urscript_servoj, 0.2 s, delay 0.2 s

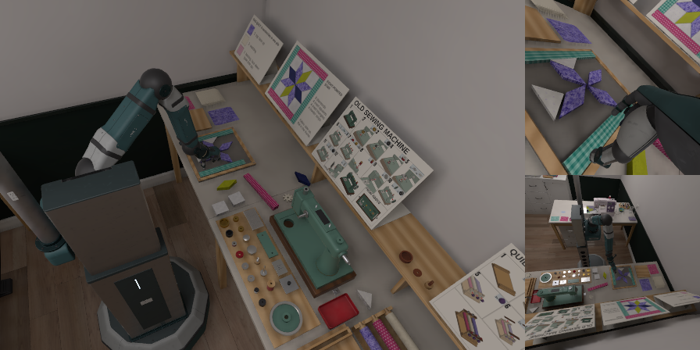R joints 68 47 122 -27 8, 264 -450 67, 8 2 -100, 27 -96 0, 46, tips 15 5 124, 15 88 126, 6 44 74. Torso joints 687. Base. Camera -788 -116 1247, 57 -33 -75, -44 -90 7
servoj([1.1844, 0.8224, 2.1322, -0.4681, 0.1388])
rq_move(133)
set_thumb([0.015, 0.005, 0.124])
set_index([0.015, 0.088, 0.126])
set_middle([0.006, 0.044, 0.074])
set_torso([0.687])
set_base([0.000, 0.000, 0.0000])

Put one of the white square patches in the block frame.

servoj([1.3512, 0.8027, 2.1648, -0.4767, 0.0277])
